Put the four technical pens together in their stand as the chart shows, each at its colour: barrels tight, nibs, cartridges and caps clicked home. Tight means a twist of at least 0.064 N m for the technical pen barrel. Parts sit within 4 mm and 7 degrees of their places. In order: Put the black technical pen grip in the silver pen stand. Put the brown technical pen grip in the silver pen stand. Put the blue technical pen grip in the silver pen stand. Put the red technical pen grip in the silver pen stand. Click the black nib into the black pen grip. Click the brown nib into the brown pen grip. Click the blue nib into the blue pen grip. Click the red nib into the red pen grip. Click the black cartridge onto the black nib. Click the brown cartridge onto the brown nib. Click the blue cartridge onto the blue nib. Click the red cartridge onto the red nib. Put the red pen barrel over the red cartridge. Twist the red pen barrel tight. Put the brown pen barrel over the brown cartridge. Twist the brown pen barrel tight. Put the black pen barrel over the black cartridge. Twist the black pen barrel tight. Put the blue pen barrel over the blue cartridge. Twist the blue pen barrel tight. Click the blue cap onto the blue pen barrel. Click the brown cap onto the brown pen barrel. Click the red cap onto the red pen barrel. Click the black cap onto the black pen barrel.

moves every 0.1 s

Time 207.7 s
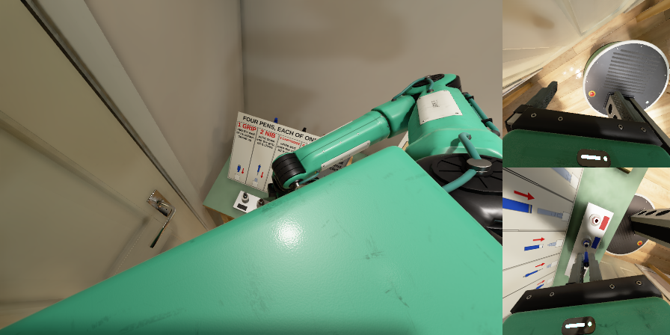C560 R523671313500600499513499401011e606586343 L425746219500600500590500543110e426632148 E474560

hold
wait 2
R501500499500500503500
R502501498500500506500
R502503498499500508500
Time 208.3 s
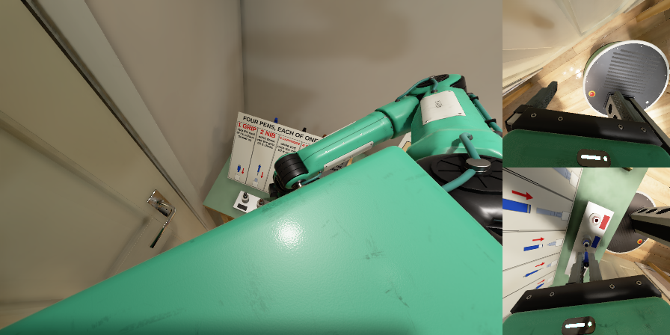C560 R524671313496600499513500401011e609585341 L425746219500600500590500543110e427632148 E474560

R502506499499500507500
R501509500500500505500
R501511499500500502500
R500511499
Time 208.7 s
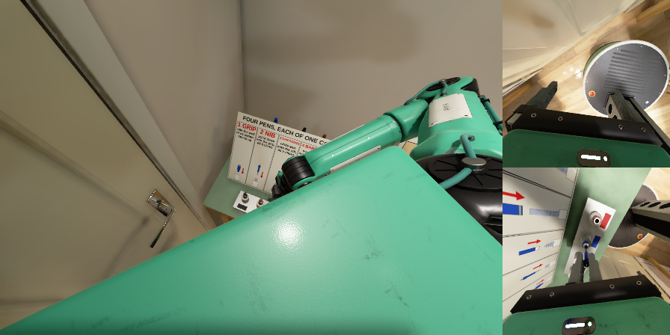C560 R524675313489599498513500401011e612585338 L425746220500600500590500543110e426632148 E474560

R499510499
R500509499
R500507499
R500504499
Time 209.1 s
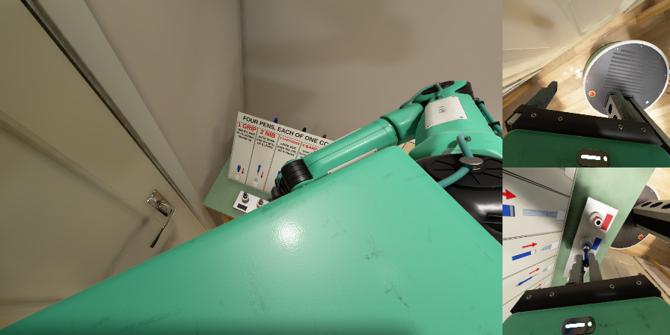C560 R524679313489599498513500401011e611587338 L425746220500600500590500543110e426632148 E474560

R500503499
R501501499
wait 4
R500500499
hold
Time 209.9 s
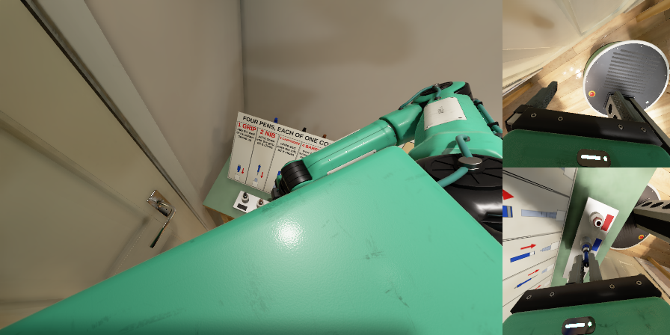C560 R524680313489599498513500401011e611588338 L425746220500600500590500543110e426632148 E474560

R500501498e497499502
hold
R500500499
R500501499
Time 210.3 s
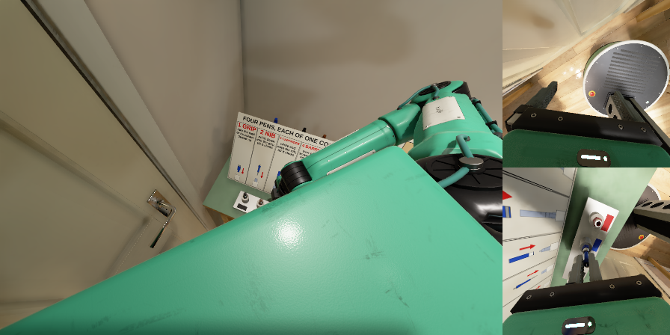C560 R524681313489599498513500401011e611588339 L425747219500600500590500543110e426632148 E474560

hold
hold
R501500499
hold
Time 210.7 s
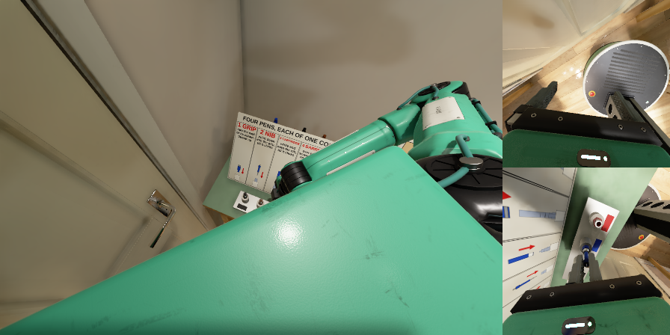C560 R524682313489599498513500401011e611588339 L425747220500600500590500543110e426632148 E474560

R501501499
R500501499
R500502499
R499502499
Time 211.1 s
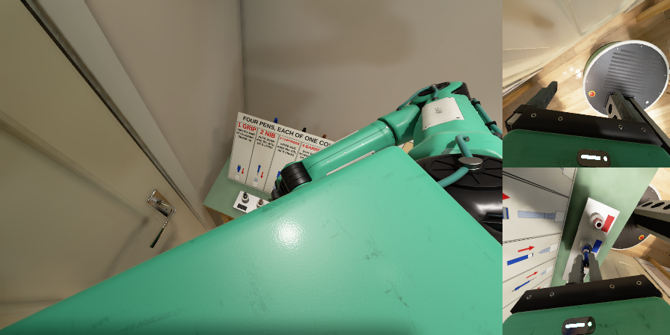C560 R525682313489599498513500401011e611588339 L425747220500600500590500543110e426632148 E474560

R500503499
R500503499
R501504499
R500504499
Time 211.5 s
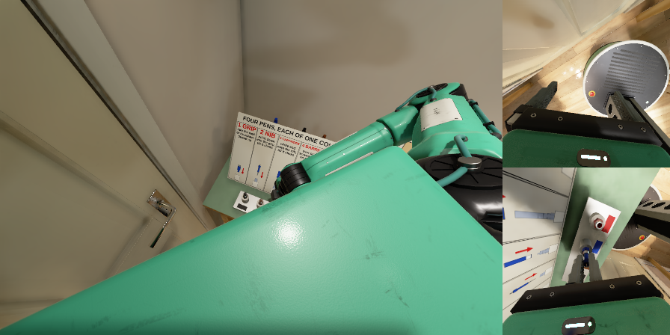C560 R525684313489599498513500401011e610589339 L425747220500600500590500543110e426632148 E474560

R500503499
R500502499
R500501499
R500501499
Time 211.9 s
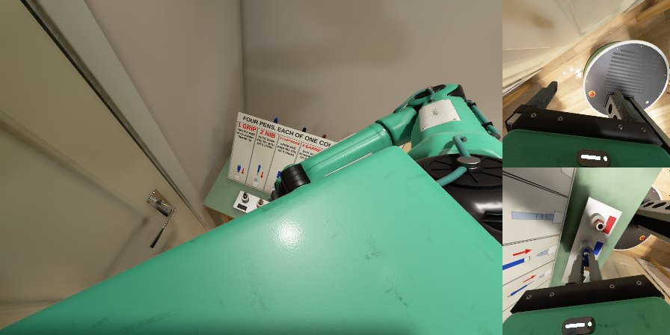C560 R524685313489599498513500401011e610590338 L425747220500600500590500543110e426632148 E474560

R500501499
R500501499
R500501499
R500501499
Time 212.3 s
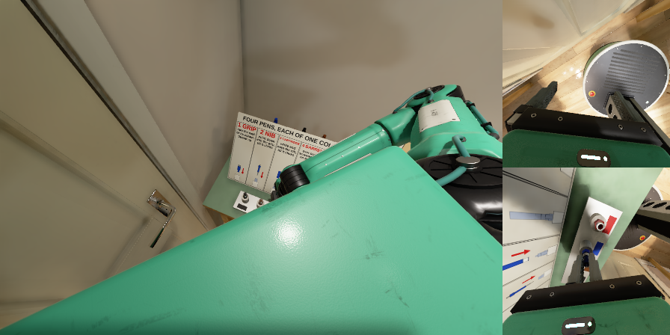C560 R524686313489599498513500401011e610590338 L425747220500600500590500543110e426632148 E474560

R500501499
hold
hold
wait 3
R500499499500500500515
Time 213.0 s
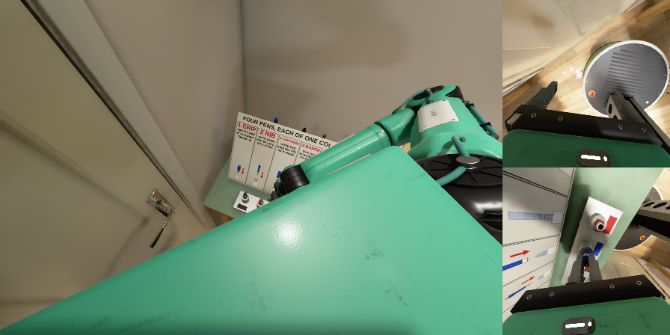C560 R524687313489599498513500401011e609590338 L425747220500600500590500543110e426632148 E474560

R500499499500500500510
hold
hold
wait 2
R500500499501500498500
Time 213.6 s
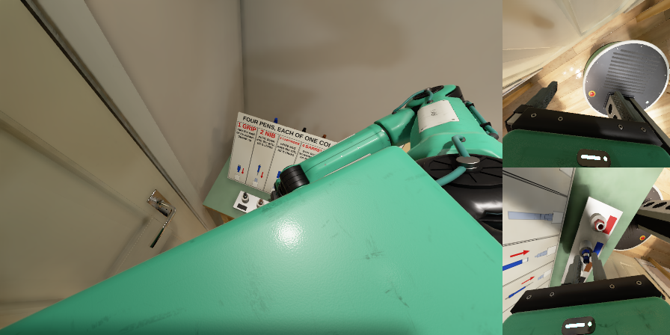C560 R524687313489599498513500401021e609590338 L425747220500600500590500543110e426632148 E474560

R499499499501500495500
R499499499501500493500
R499498500501501493500
R500498499501501494500
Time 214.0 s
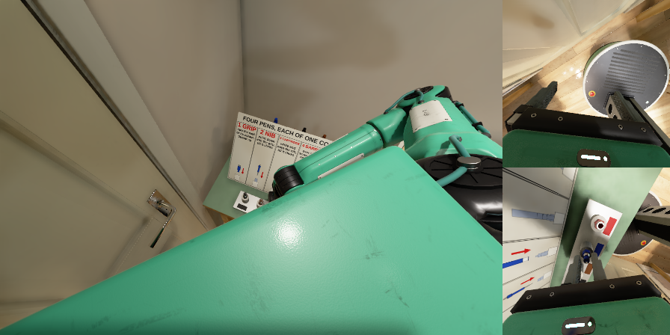C560 R524686313498600500512500401021e605592341 L425747219500600500590500543110e427632148 E474560

hold
hold
hold
hold
hold
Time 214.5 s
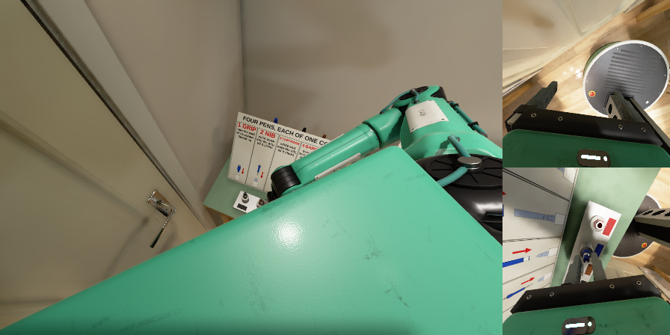C560 R524686313500600500512500401021e603593341 L425747219500600500590500543110e426632148 E474560

R500500499500500500479
hold
hold
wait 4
R500500499
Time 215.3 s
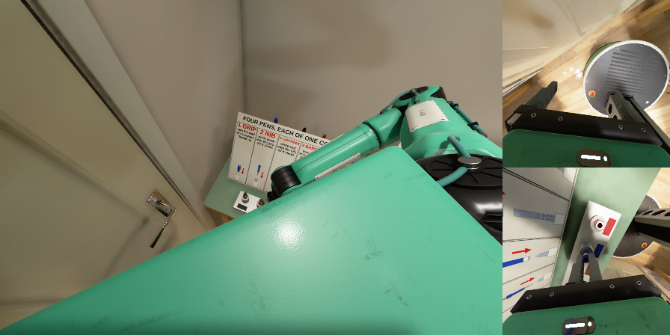C560 R524686313500600500512500401011e603593341 L425747219500600500590500543110e427632148 E474560

R500501499
R500501500
R500502500
R500502499
hold
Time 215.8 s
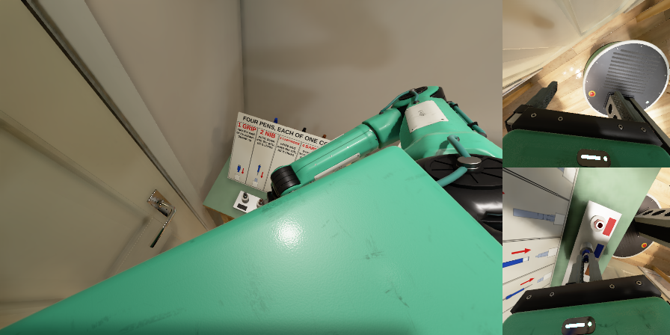C560 R524687313500600500512500401011e603593341 L425747220500600500590500543110e426632149 E474560

R500503499
R500504499
R500499499
hold
hold
R500500499
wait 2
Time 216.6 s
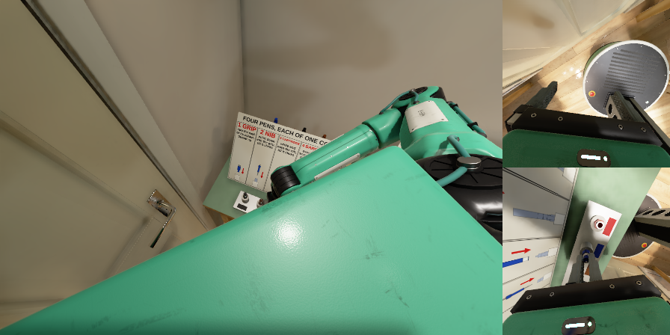C560 R524687313500600500512500401011e603593341 L425747220500600500590500543110e427632148 E474560

R500500499500500500517
R500499499
R500494499
R500488499
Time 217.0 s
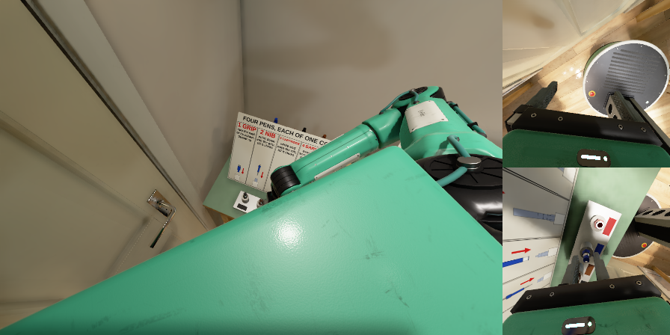C560 R524686313500600500512500401028e604593341 L425747219500600500590500543110e427632148 E474560

R501479500500499500500
R502471504500498500500
R504461512500496500500
R506455520500493500500
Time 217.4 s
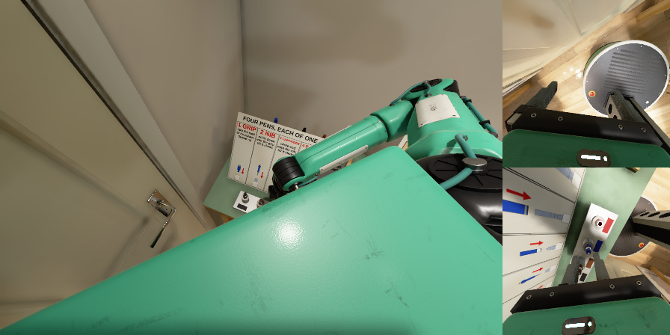C560 R525674316500600500515500401028e607587342 L425747219500600500590500543110e427632148 E474560

R508453525500491500500e519464500
R508455528500490500503e518464498
R508456531500490500500
R509456533500489500496
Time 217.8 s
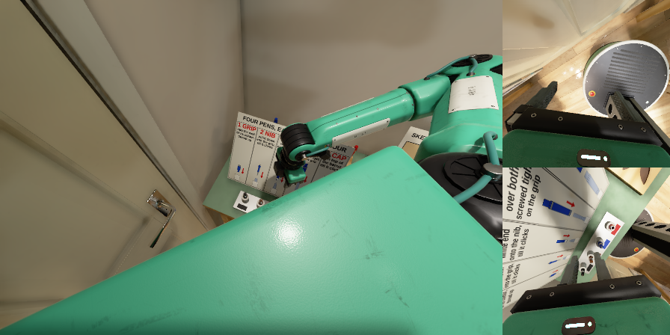C560 R528655328500600500529500404031e616572340 L425746219500600500590500543110e426632148 E474560

R509459534500488499500
R509461535500487499500
R508463538500486500500
R507467541500484500500
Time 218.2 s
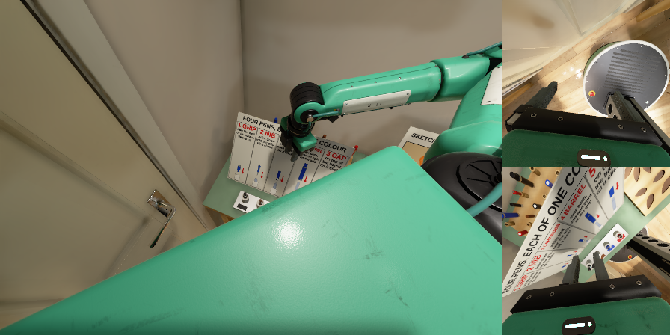C560 R532639343500600500546500411027e622563336 L425747220500600500590500543110e426632148 E474560

R506473543500483499500
R505480544501482499500
R506486546501482500500
R508492546501482499500e496493505
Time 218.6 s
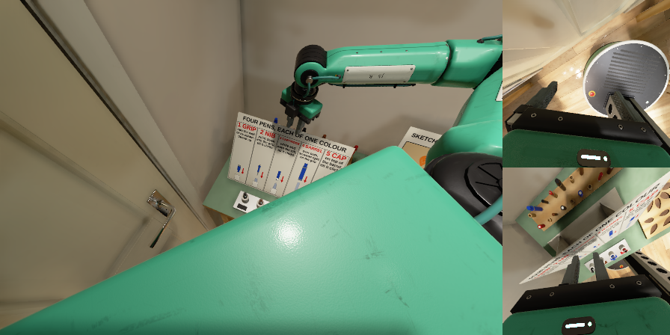C560 R534630362500600500567500426027e622559336 L425747219500600500590500543110e426632148 E474560

R511497548501482499500
R514502549501482499500
R518509549501483500500
R519516547502485500500
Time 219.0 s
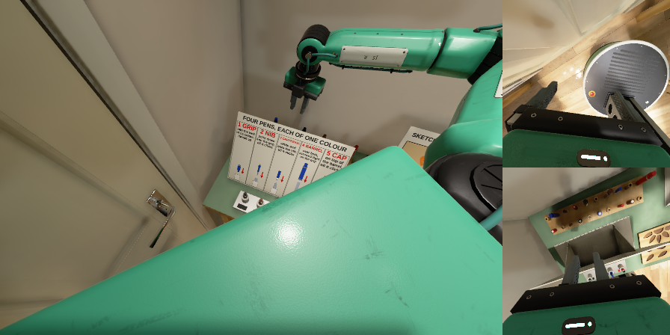C560 R540630383501600500584499445027e620558338 L425746219500600500590500543110e426631148 E474560

R518524543502487499500
R516531539502489499500
R512538531502492500500
R508543522501495500500
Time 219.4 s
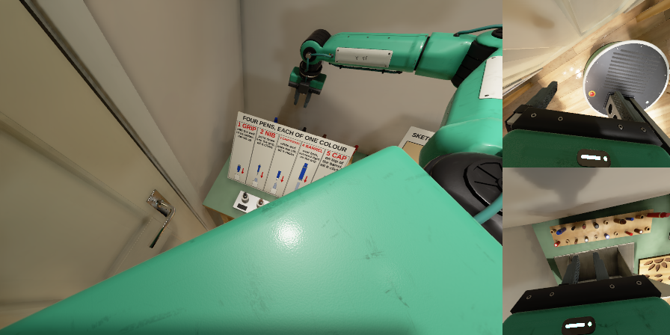C560 R547643400501600502591500460027e616562341 L425746219500600500590500543110e426631148 E474560

R505548515501497499500e484514510
R504552510
R503553506
R503552503
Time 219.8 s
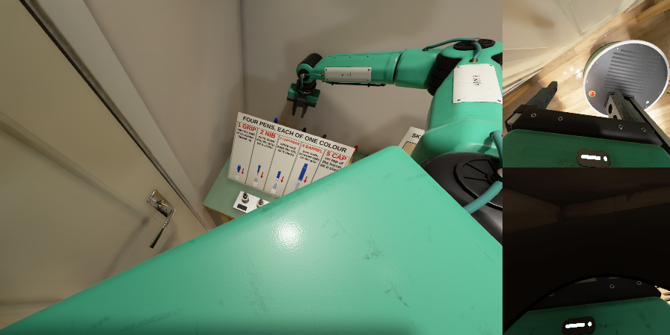C560 R549664405502600502593499462027e609570345 L425747219500600500590500543110e426632148 E474560

R502544501
R501535499
R499524499
R499517499
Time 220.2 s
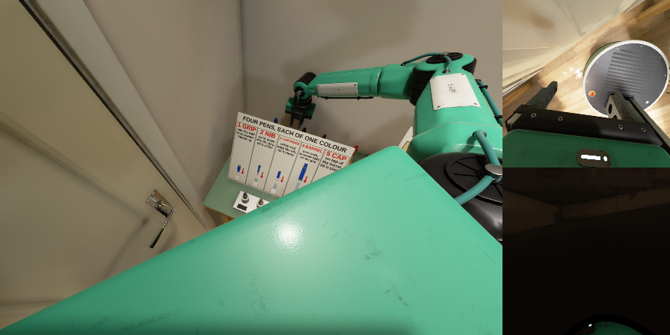C560 R550679406502600503593499462027e604577347 L425746219500600500590500543110e426632148 E474560

R499510500
R500505500
hold
hold
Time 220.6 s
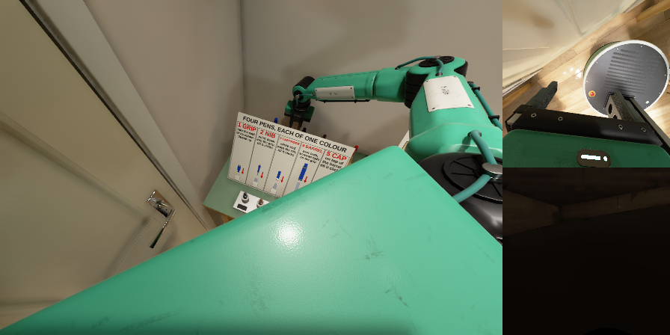C560 R550684406502600503593500462027e603579347 L425746219500600500590500543110e426632148 E474560

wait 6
R500498498
hold
hold
hold
R499502499
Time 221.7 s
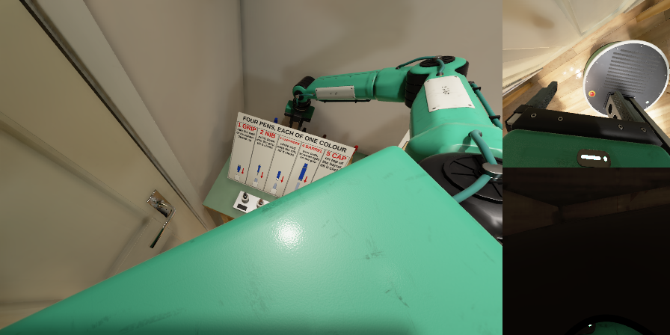C560 R550683406502600503593500462027e603578347 L425746219500600500590500543110e426632148 E474560

R499505499
R499507500
R499508500
R499507499
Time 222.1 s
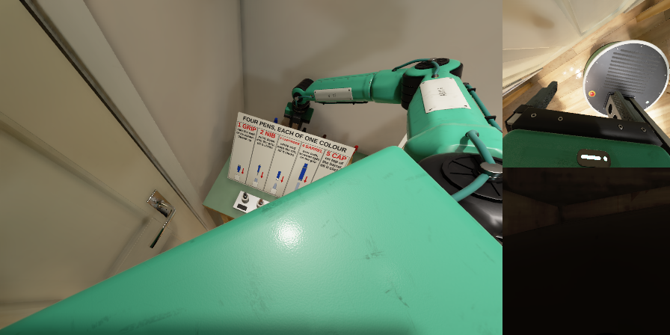C560 R550686406502600503593499462027e601580347 L425746219500600500590500543110e426632148 E474560

R500505499
R500503499
R500502499
hold
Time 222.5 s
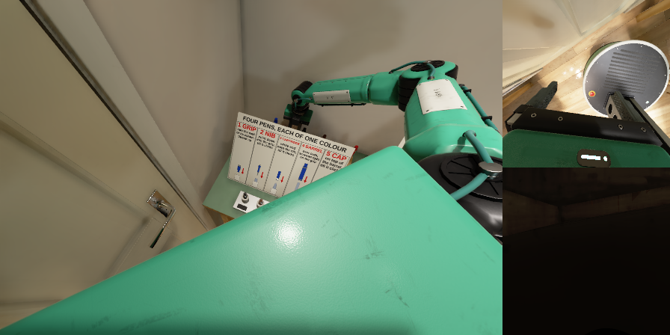C560 R550689407502600503593499462027e601581348 L425746219500600500590500543110e426632148 E474560

hold
R499498499500500500473
hold
hold
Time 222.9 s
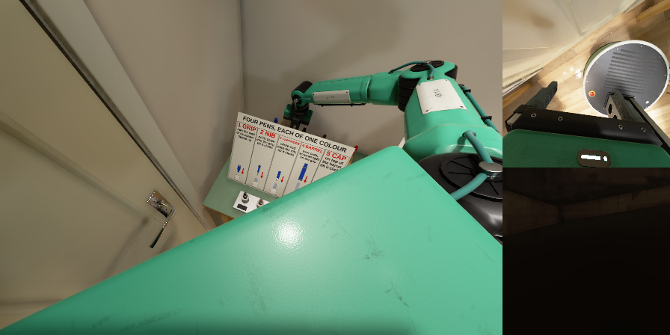C560 R550689407502600503593499462011e600581348 L425746219500600500590500543110e426632148 E474560

hold
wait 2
R500497499e499496501 L500498499
R500490499e499489501 L500491499e500491501
R500481498e499482501 L500482499e500482501
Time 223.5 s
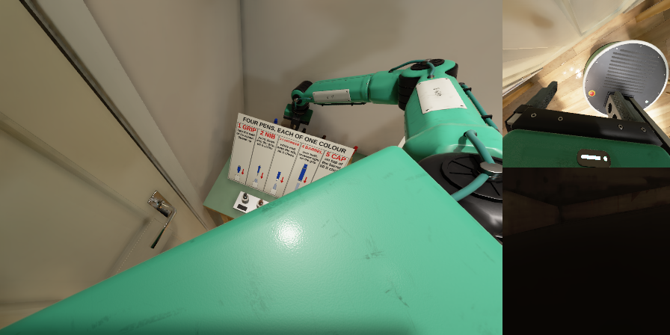C560 R550688407502600503593499462011e600582348 L425746219500600500590500543110e427633148 E474560

R500475498e500477500 L499476499e500477500
R500473498e501476500 L500474499e499477499
R500474499e501477500 L500475499e499478499
R500479499e499480500 L500480499e500480501
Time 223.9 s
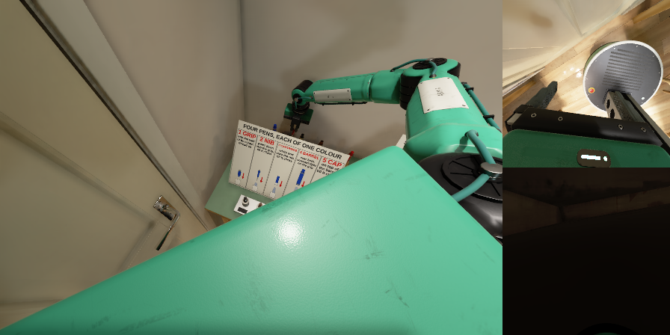C560 R550687406502600503593500462011e601580348 L425745219500600500590500543110e426631147 E474560

R500487499e497486501 L499488499e501485504
R499495499
hold
hold
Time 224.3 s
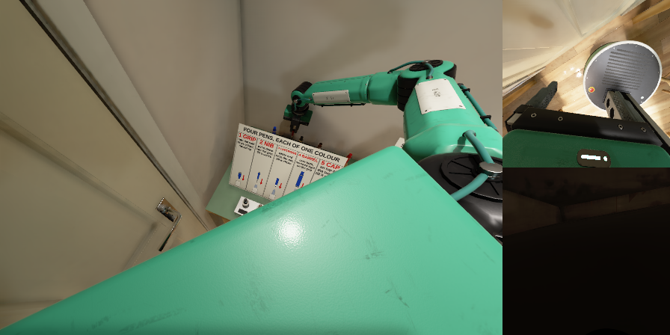C560 R549689406502600503593499462011e600581348 L425747219500600500590500543110e427632148 E474560

hold
hold
R500494499
R500490499
R500483497 L500500500
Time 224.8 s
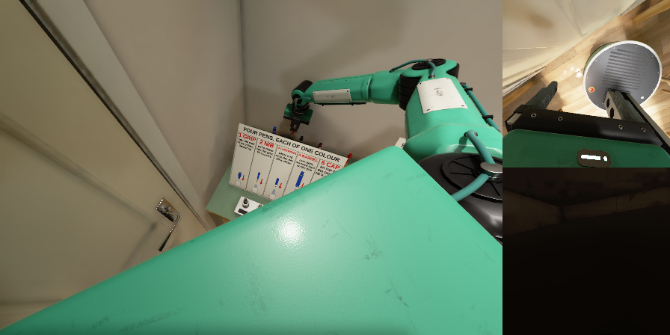C560 R550687406502600503593500462011e601580348 L425747219500600500590500543110e427632148 E474560

R501477496
R500468493
R499461490
R498452490
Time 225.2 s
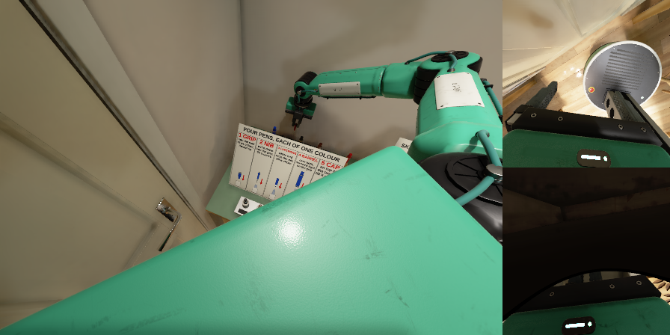C560 R550675404502600503593500462011e607574346 L425747219500600500590500543110e427632148 E474560

R498447489
R498444486500501500500
R498446482499502500500
R497448476499503500500e519479488
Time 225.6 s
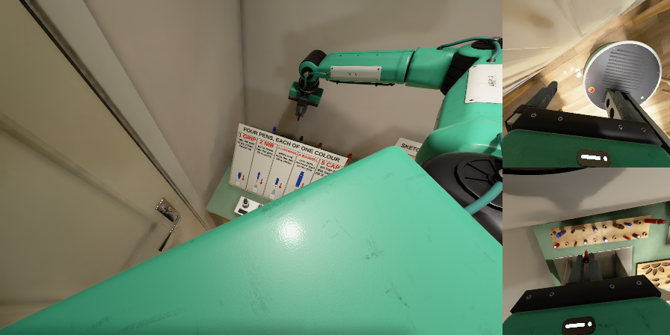C560 R549653399502600503592500461011e615566341 L425747219500600500590500543110e427632148 E474560

R496452469499505500500
R496459461500508500500
R496465455500511500500
R497474449499513500500
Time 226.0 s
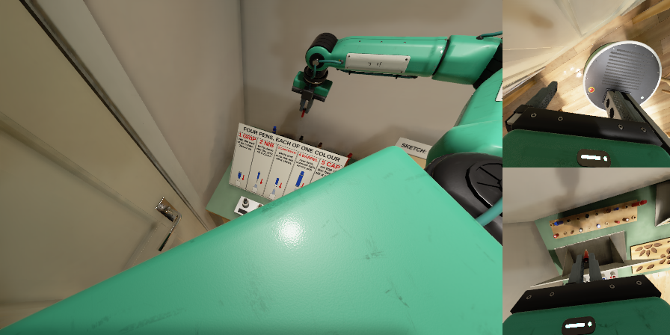C560 R547635384502600504587500451011e624559334 L425746219500600500590500543110e427631148 E474560

R498483444499514500500
R497493443499516500500
R496500443499518500500
R496507445499519500500
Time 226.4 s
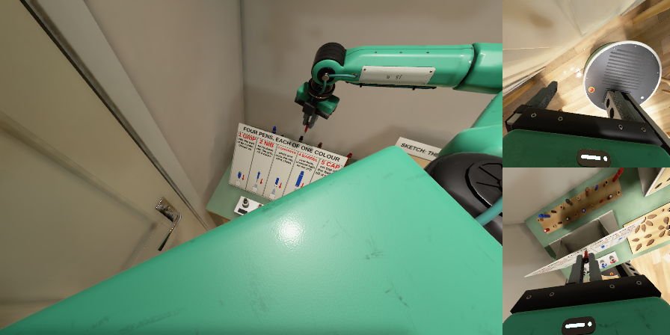C560 R546631362502600503574500433011e630558328 L425746220500600500590500543110e426632148 E474560

R498513447499519500500
R499520450499518500500e504502495
R499524452500519500500
R497528452500519500500
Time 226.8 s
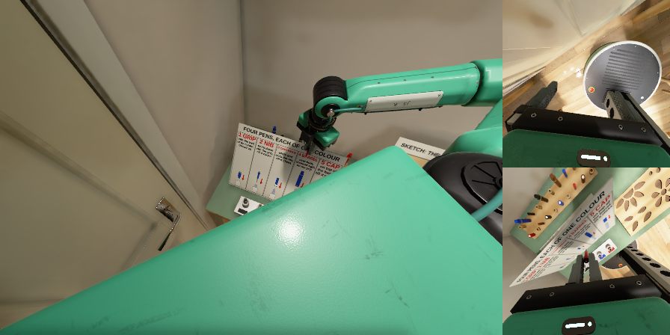C560 R546638343503600502556500417011e632559325 L425746220500600500590500543110e426632148 E474560

R495531453500518500500
R494534456500516500500
R494537459500515501500
R493541462500514501500
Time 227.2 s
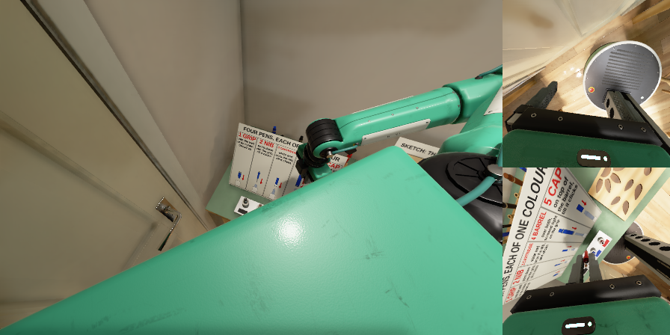C560 R543654323503600501531500405011e628567329 L425746220500600500590500543110e426632148 E474560

R491543465500512500500
R491546469500510500500e475533515
R493547473500508500500e477533511
R496543481500506500500e482528505
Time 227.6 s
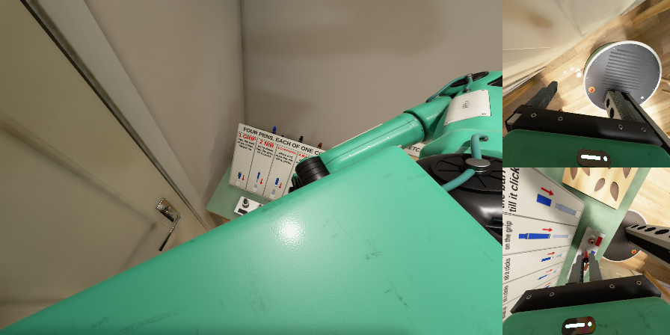C560 R540673310504600500516500401011e619581335 L425747220500600500590500543110e427632148 E474560

R498535488e488522502
R500524494500501501500
R500517497
R500510500500501500500
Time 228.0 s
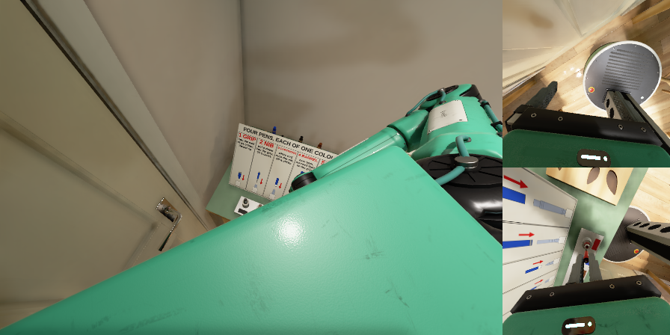C560 R540686307503600500513500401011e615588335 L425747220500600500590500543110e427632149 E474560

R500506500
R500502500
hold
hold
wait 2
